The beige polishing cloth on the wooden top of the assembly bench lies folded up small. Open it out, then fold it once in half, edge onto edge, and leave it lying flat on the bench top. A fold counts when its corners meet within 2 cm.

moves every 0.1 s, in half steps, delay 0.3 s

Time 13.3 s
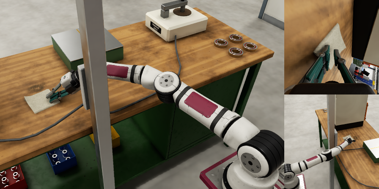C541 R399711486420559489442419492013e525665451

hold
R502498499
R502500499
hold
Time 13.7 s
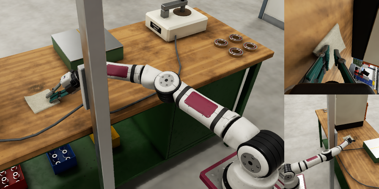C541 R399711486420559489442419492013e525664451

hold
R525500503500502489500
R548500507501504480500
R558498511503504475500
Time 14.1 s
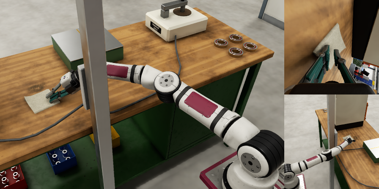C541 R399711486420559489442419492012e525665451

R558500510502504473500
R558500510502504473500
R556500512500506474500
R550498508502504478500
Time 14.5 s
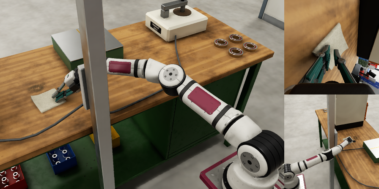C541 R410711488430571493429430493012e531654454

R542498507501502480500
R525498503501502487500
R508498499
hold
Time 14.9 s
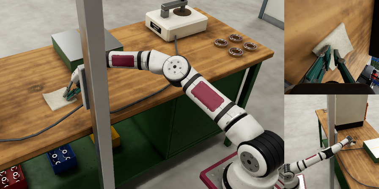C541 R420711490441581496420441494012e534646455

hold
R485474489500498511500
R466452479498496522500
R450460472497496529500
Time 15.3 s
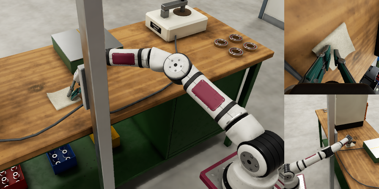C541 R422711491444583496417444495012e533646454

R446486472498496533500
R460510479499496524500
R476520488500498515500
R488514492499500509500
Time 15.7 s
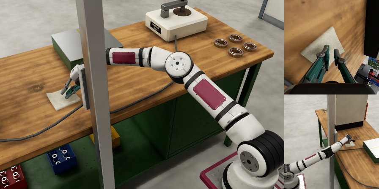C541 R412706485430571493430429494013e535647456

hold
hold
hold
hold
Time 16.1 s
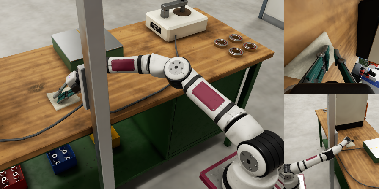C541 R408709484425566492435424494013e534652457

hold
R501498497
hold
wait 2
R502498499
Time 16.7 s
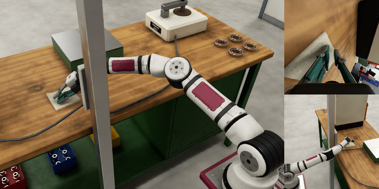C541 R408710484425565492435424494013e534652457

R502500499
R502504499
R504504499
R504504499
R503506501
R502496499
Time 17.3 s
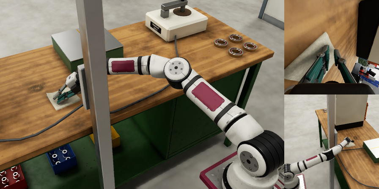C541 R408711484425565492435424494013e534653457

hold
hold
hold
hold
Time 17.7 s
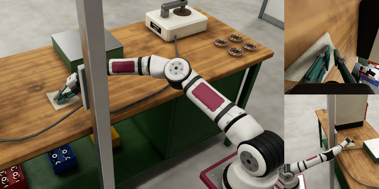C541 R408711484425565492435424494013e534653457

hold
R502498499
R502500499
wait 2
R525502503500502485500
R550502508502504471500
R560500511504504466500
